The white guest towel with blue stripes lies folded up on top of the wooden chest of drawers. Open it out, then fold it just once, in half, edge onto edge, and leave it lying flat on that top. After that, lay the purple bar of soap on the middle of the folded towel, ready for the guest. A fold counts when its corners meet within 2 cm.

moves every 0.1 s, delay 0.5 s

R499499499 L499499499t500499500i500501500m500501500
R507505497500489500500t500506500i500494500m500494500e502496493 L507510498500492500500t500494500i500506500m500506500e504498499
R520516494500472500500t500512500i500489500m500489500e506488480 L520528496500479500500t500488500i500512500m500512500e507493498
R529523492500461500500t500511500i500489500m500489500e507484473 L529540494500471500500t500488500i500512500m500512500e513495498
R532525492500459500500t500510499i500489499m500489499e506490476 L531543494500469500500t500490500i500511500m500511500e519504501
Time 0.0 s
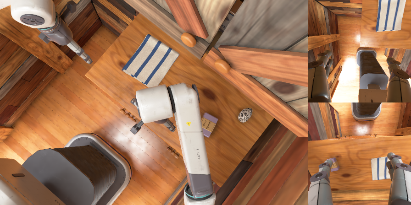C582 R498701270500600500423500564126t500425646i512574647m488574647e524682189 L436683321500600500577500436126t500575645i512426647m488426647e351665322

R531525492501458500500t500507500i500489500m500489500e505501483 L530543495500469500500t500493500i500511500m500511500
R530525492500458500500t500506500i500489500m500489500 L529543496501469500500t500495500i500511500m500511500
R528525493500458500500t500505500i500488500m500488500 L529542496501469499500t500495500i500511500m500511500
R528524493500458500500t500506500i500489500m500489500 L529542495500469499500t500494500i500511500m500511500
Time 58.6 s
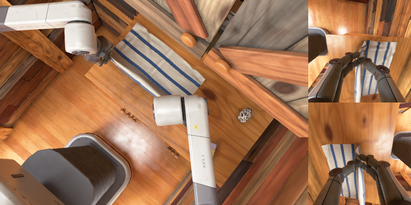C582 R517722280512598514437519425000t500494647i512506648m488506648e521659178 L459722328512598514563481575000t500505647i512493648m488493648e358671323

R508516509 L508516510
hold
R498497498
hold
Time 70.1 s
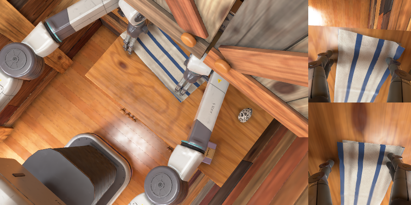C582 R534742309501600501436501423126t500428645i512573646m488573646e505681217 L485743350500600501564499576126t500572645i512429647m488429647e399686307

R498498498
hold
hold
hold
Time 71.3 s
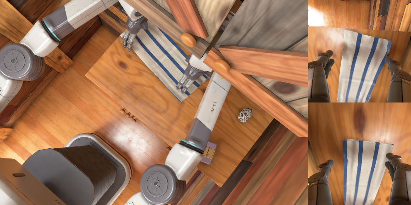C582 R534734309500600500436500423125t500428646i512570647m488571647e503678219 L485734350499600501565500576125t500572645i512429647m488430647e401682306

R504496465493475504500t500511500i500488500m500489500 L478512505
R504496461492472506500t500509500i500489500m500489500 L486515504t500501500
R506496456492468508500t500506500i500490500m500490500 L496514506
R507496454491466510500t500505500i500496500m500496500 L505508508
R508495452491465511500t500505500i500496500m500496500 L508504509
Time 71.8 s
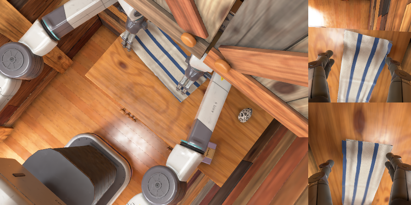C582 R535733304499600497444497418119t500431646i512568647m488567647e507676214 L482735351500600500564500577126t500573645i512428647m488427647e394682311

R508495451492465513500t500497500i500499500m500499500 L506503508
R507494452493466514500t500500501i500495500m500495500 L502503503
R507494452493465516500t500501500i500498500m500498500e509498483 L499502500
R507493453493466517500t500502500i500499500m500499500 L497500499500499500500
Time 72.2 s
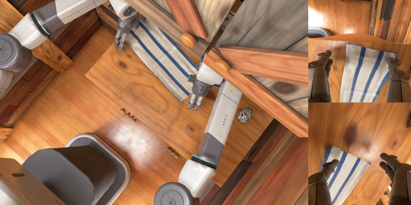C582 R537732287494599484486484402094t500443646i512554647m488554647e515673204 L478741354500600500564500576126t500575645i512426647m488426647e394685311

R506493457494469517500t500507499i500497500m500497500
R507494460495471518500t500502499i500501500m500501500 L496494497500500500500
R506495462495473518500t500502500i500498500m500498500e502494491 L495487496
R505495467496477516500i500501500m500501500e498486494 L491477492
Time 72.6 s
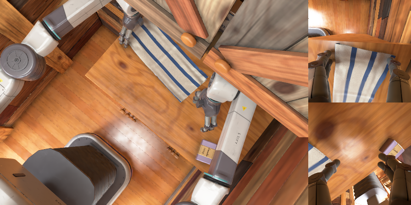C582 R541730266487594469541476412090t500443646i512551647m488551647e521672192 L481743357500600499564500576126t500575645i512426647m488426647e401687306

R504494472498481513500 L488473487
R501496483499489508500e497493501 L489482491e492494506
L495494496500500500500
hold
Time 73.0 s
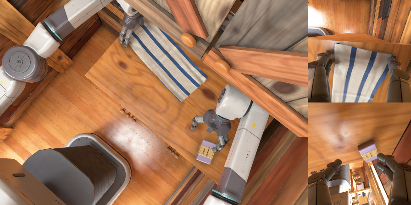C582 R544728247481587454581487443084t500448646i512549647m488549647e524670184 L481742357500600499564501577126t500575645i512426647m488426647e401686306

R499501500499500500500
hold
hold
R498497499
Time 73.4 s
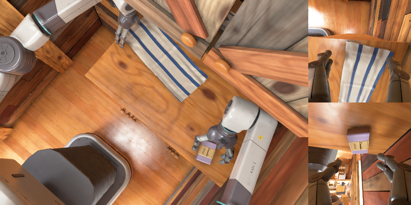C582 R546727237479582447593500463085t500448646i512550647m488550647e523665181 L478733354500600500564500577126t500575645i512426647m488426647e394682311

hold
hold
hold
R499511501501500500500 L484496492
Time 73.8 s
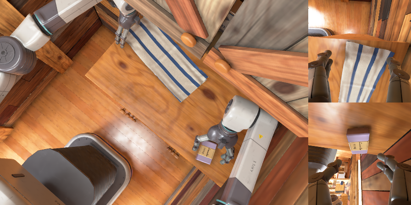C582 R546727238479582447593500463085t500448646i512550647m488550647e523665181 L478734354500600500564500577126t500575645i512426647m488426647e394682311

R500524502502499499500 L468493485e457493525
R499527501502499499500 L455492481e442491526
R498523500502500499500 L449493476
R498516500 L448490475
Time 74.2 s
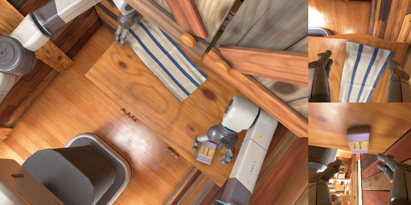C582 R546727238479582447593500463085t500448646i512550647m488550647e523666181 L478734354500600500564500577126t500575645i512426647m488426647e394682310

R498511499501500499500 L451491475
R499506499 L467493484
L487497494
L498499499
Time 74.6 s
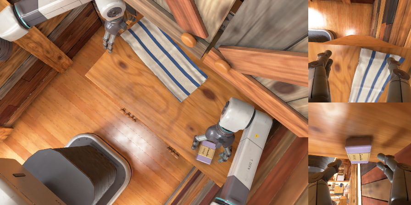C582 R546738239480583449593500464085t500448646i512550647m488550647e524670181 L462731346500600501564499577126t500575645i512426647m488426647e370678322

hold
Ri500501500
hold
hold
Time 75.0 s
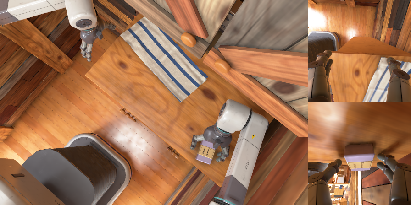C582 R546741238481584449593499464085t500448646i512550647m488550647e525672181 L448729340501600500564499577126t500575645i512426647m488426647e355677324

L500499500
hold
L500499499
Ri500501500
hold
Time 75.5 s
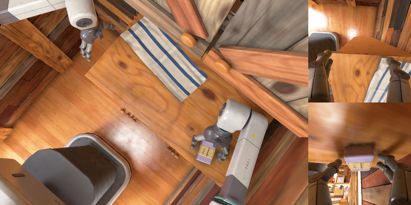C582 R546741239481584449593499464085t500448646i512550647m488550647e525672182 L448729340500600500564500577126t500575645i512426647m488426647e355677324

Rt500505500i500496500m500496500 L490495495
L473489487
Ri500495500m500495500 L461483481
Rt500502499i500495500m500495500 L460480481
Rt500502500i500495500m500495500 L468481485
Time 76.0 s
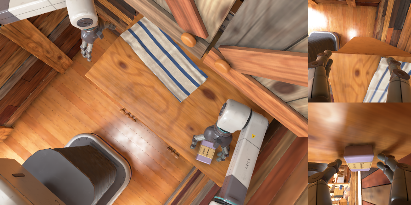C582 R546741239481584449593499464085t500448646i512550647m488550647e525672181 L449729340500600500564500577126t500575645i512426647m488426647e355677324

Rt500502500i500495500m500495500 L478483490
Rt500502500i500495500m500495500 L488488494
Rt500503500i500495500m500495500 L496495497
R500496499t500503500i500495500m500495500
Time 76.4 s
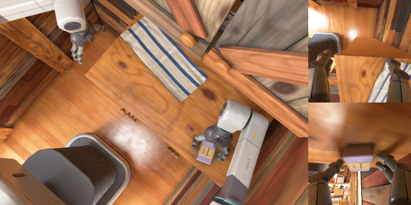C582 R546741239481584449593499464077t500453646i512547647m488546647e525672181 L437725334500600500564499577126t500575645i512426647m488426647e341676324

R499492499t500504500i500495500m500495500 L499498499
R497485500t500505500i500495500m500495500
R492477504i500495500m500495500e495491505
R491477505t500505500i500495500m500495500e495490508 Le503498500
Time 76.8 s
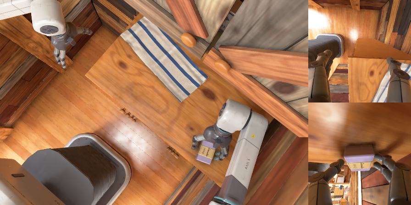C582 R546741239481584449593500464069t500455646i512542647m488540647e525672182 L429719331500600500564500577126t500575645i512426647m488426647e336676324

R494487503t500505500i500501500m500495500
Rt500505500i500502500m500495500
R500498499t500505500m500494500 L500499499
Rt500505500m500494500
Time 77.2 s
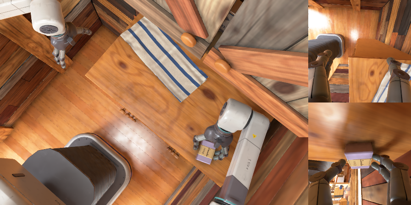C582 R546737239481584449593500464059t500459646i512537647m488535647e524669182 L429719331500600500564500577126t500575645i512426647m488426647e336676324

Rt500505500m500494500
Rt500506500m500494500
R499499500t500506500m500494500
Rt500506500m500494500
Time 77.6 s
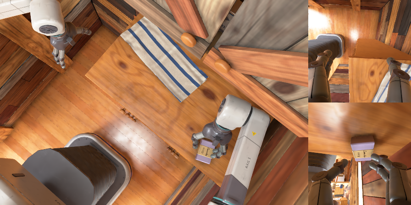C582 R544733241481584449593500464050t500465646i512536647m488529647e523667182 L429719331500600500564500577126t500575645i512426647m488426647e336675324

Rt500506500m500494500
Rt500506500m500494500
Rt500506500m500494500
Rt500506500m500494500
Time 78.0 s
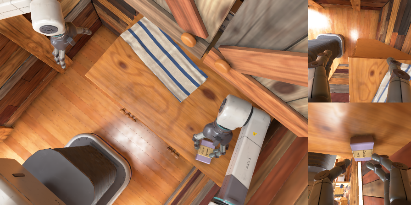C582 R544733241481584449593500464041t500471646i512536647m488522647e523667182 L429719331500600500564500577126t500575645i512426647m488426647e336675324

Rt500506500m500494500
Rt500506500m500494500
Rt500506500m500494500
Rt500506500m500494500
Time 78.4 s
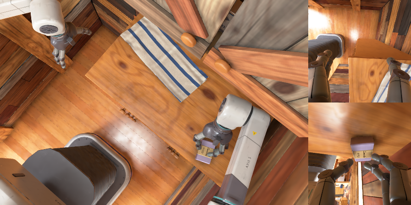C582 R544733241481584449593500464030t500478646i512536647m488516647e523667183 L429719331500600500564500577126t500575645i512426647m488426647e336675324

Rt500506500
Rt500506500
Rt500502499i500499500m500498499
Rt500505498i500495500m500496498
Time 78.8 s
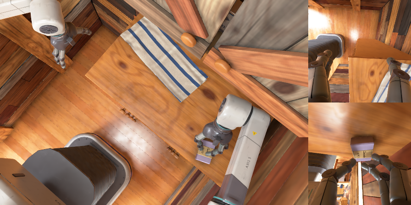C582 R544733241481584449593500464020t500485646i512536647m488509647e523667183 L429719331500600500564500577126t500575645i512426647m488426647e336675324

Rt500502500m500500499
Rt500502500i500495500
Ri500495500m500501500
Rt500501500i500495500
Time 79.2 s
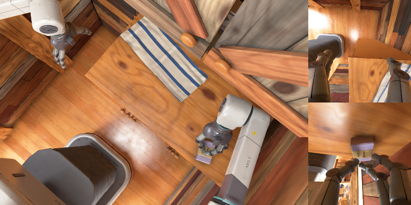C582 R544733241481584449593500464011t500492646i512536647m488504647e523667183 L429719331500600500564500577126t500575645i512426647m488426647e336675324

Ri500495500
Ri500495500
R500498498t500489500i500488500m500510500
R502498496501499500500t500484500i500495500m500516500
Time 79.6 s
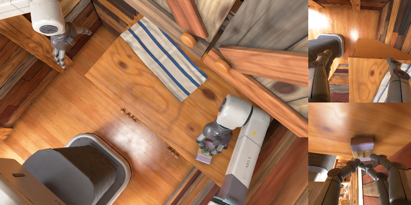C582 R544733241481584449593500464007t500494646i512531647m488504646e523667183 L429719331500600500564500577126t500575645i512426647m488426647e336675324

R503498495t500480500i500503500m500520500
R503497495t500480500i500512500m500521500
R502497495501500499500t500481500i500517500m500520500
R501498497t500481500i500518500m500520500
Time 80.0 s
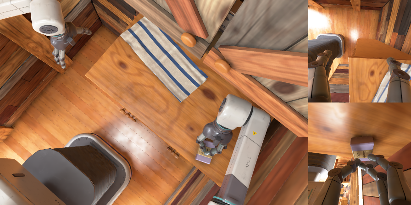C582 R544733241481584449593500464004t500494646i512525647m488505647e523667182 L429719331500600500564500577126t500575645i512426647m488426647e336675324

R500500499t500484500i500516500m500517500
R499502499m500511500
R499505499
R499513499501500500500
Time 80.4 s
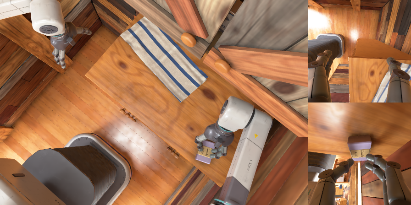C582 R546732239481584450593500464038t500472646i512527647m488526647e524667180 L429719331500600500564500577126t500575645i512426647m488426647e336675324

R499517499502500500500
R500515498
R500509499
R499504499
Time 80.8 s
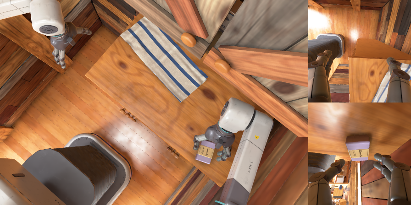C582 R546733239482585450593499464074t500454646i512545647m488545647e524667180 L429719331500600500564500577126t500575645i512426647m488426647e336675324

hold
hold
Rt500501500i500499500m500498500
Rt500505500i500496500m500495500
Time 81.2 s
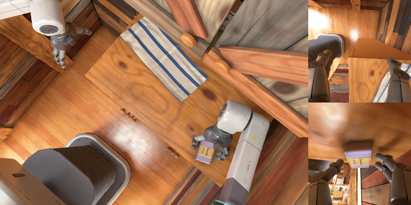C582 R546740239482586452593500464075t500453646i512546647m488546647e525670180 L429719331500600500564500577126t500575645i512426647m488426647e336675324

hold
Ri500495500m500495500
Rt500504500i500495500m500495500
Rt500504500i500495500m500495500
Rt500505500i500495500m500495500
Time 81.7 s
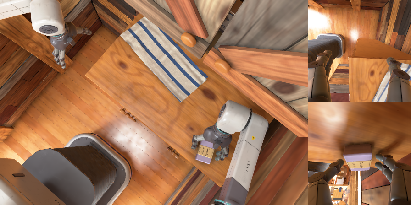C582 R546741239482586452593500464073t500454646i512545647m488544647e525670180 L429719331500600500564500577126t500575645i512426647m488426647e336675324

Rt500505500i500495500m500495500
Rt500505500i500495500m500495500
Rt500505500i500495500m500495500
Rt500501500i500495500m500495500
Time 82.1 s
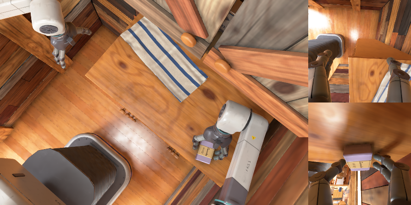C582 R546741239482586452593500464062t500459646i512539647m488538647e525670180 L429719331500600500564500577126t500575645i512426647m488426647e336675324

Ri500494500m500499500
Rt500503499i500498499m500498499
Rt500511498i500495499m500494499
Rt500517496i500491498m500490498
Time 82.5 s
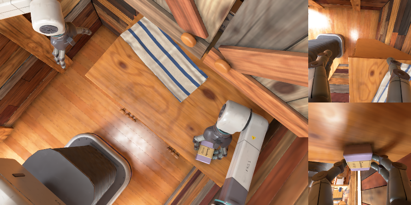C582 R546741239482586452593500464052t500464646i512534647m488534647e525670180 L429719331500600500564500577126t500575645i512426647m488426647e336675324

Rt500518496i500488498m500488498
Ri500487497m500487497
Rm500486497
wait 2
R496490502500501500500
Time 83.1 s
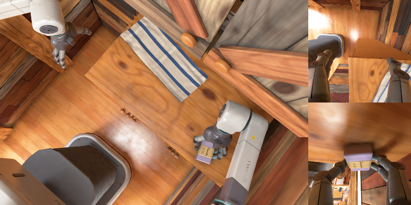C582 R546741239482586452593500464047t500467645i512531647m488532646e525670180 L429719331500600500564500577126t500575645i512426647m488426647e336675324

R492481506500504500500
R485475514500510499500
R478473523500516500500
R472477532500523500500e492500523
R468483537500529500500e492502524
R467490542500534500500
R469495543501535500500
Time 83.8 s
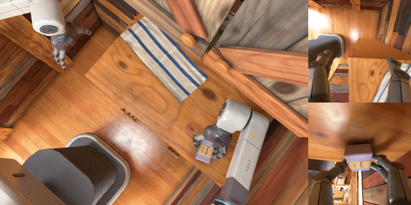C582 R544736241480586453592500460047t500467645i512531647m488532646e524669181 L429719331500600500564500577126t500575645i512426647m488426647e336675324

R470499544501535500500
R472499546501535500500
R475500548500536500500e493507516
R478501549500535500500e492506517
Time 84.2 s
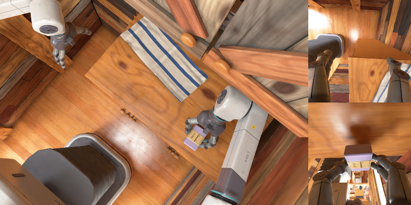C582 R531727257464586463571499429047t500467645i512531647m488532646e521669189 L429719331500600500564500577126t500575645i512426647m488426647e336674324

R480502551501534500500e491505518
R483503552501534500500
R487503552501534500500
R489504553501534500500
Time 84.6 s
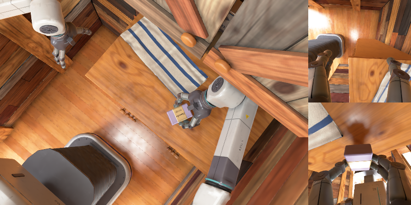C582 R519727278451586487525500403047t500467645i512531647m488532646e519672195 L429719331500600500564500577126t500575645i512426647m488426647e336675324

R493506550501533499500
R495510547501531499500
R498512538502525499500
R500513529502519499500
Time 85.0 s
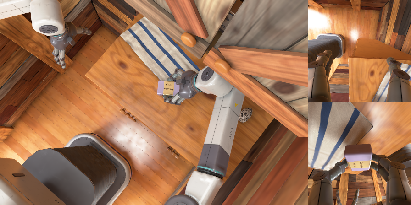C582 R511729301450586512474499403047t500467645i512531647m488532646e515674203 L429719331500600500564500577126t500575645i512426647m488426647e336675324

R501508514501511499500
R501502502
hold
hold
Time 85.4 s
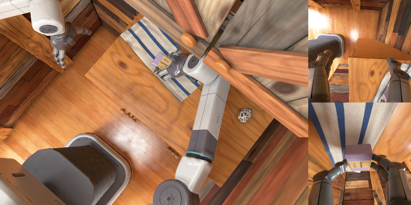C582 R508733324461586533433499426047t500467645i512531647m488532646e510677212 L429719331500600500564500577126t500575645i512426647m488426647e336675324

R500498498
hold
R499502498
R500507497
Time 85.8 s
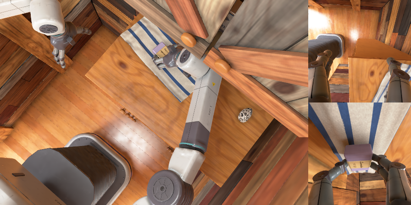C582 R509736330467586539424500435047t500467645i512531647m488532646e508678214 L429719331500600500564500577126t500575645i512426647m488426647e335675324

R500509496
R500507497
R500503498
hold
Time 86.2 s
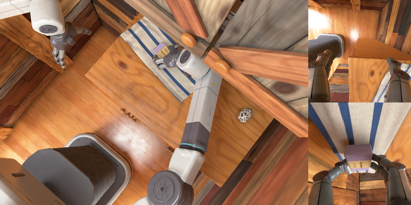C582 R509737330467586539424500435047t500467645i512531647m488532646e508678214 L428719331500600500564500577126t500575645i512426647m488426647e335675324

hold
hold
hold
R500499497
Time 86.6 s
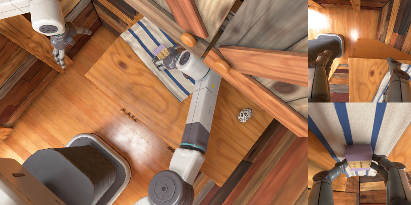C582 R509740330467586539424500435047t500467645i512531647m488532646e509680214 L429719331500600500564500577126t500575645i512426647m488426647e336675324

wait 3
Rt500508499i500494499m500493499
Rt500499500i500499500m500499500
Ri500501500m500501500
R500499498t500499500i500502500m500502500
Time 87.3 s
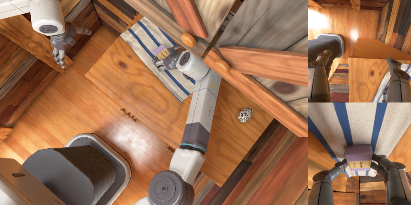C582 R509740329467586539424500435050t500465646i512532647m488532646e509680213 L429719331500600500564500577126t500575645i512426647m488426647e336675324

Rt500499500i500503500m500503500
Rt500498500i500503500m500503500
Rt500492500i500509500m500508500
Rt500486500i500513500m500513500
Rt500489500i500512500m500512500
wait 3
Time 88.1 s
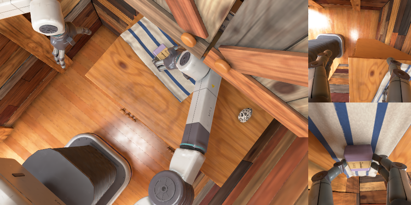C582 R509741330467586539424500435055t500463646i512535647m488535646e509680213 L429719331500600500564500577126t500575645i512426647m488426647e336675324

R500498498
R500497498
R500493498
R500487497
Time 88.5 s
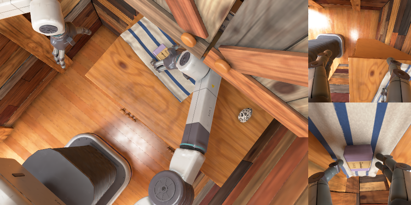C582 R509740330467586539424500435079t500451646i512548647m488548647e509680213 L429719331500600500564500577126t500575645i512426647m488426647e336675324

R501479495
R502471492
R500471483499500499500
R494480469497500498500
R490486459496500497500
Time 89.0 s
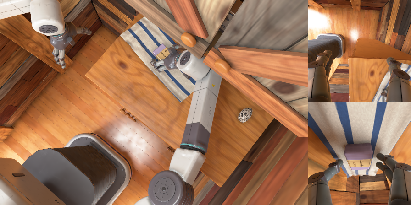C582 R509738329467586539424500435079t500451646i512548647m488548647e509679213 L429719331500600500564500577126t500575645i512426647m488426647e336675324

R489487456495500496500
R489488457494500496500
R489488458494500496500
R489489459494499495500e506487475
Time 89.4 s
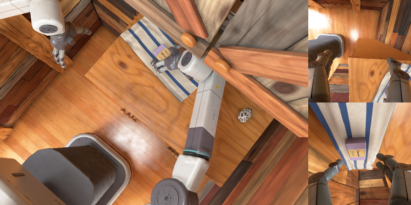C582 R509728322469587538424500435080t500451646i512548647m488548647e512670206 L428719331500600500564500577126t500575645i512426647m488426647e335675324

R489488458493499495500e506491476
R490488457493500495500e503488477
R489488457493500495500e500485477
R491490467494500496500e499489484
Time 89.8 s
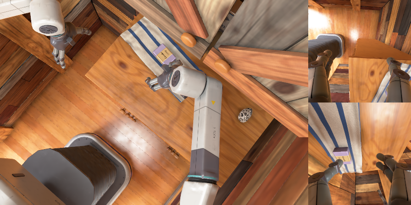C582 R504723304474591531423501436080t500451646i512548647m488548646e517659191 L429719331500600500564500577126t500575645i512426647m488426647e336675324

R495495484
hold
hold
hold
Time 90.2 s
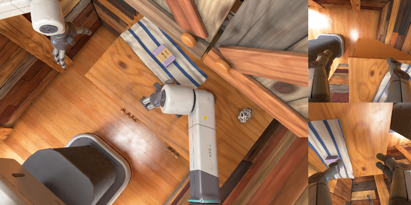C582 R499719286482596523424501436080t500451646i512548647m488548647e518652178 L429719331500600500564500577126t500575645i512426647m488426647e336675324

hold
hold
hold
hold
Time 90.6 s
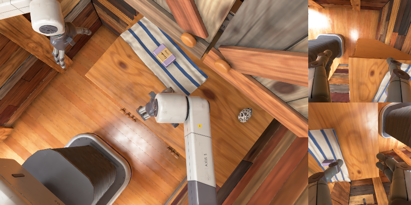C582 R498718282483597520424500436080t500451646i512548647m488548646e518651177 L429719331500600500564500577126t500575645i512426647m488426647e336675324

hold
hold
hold
hold
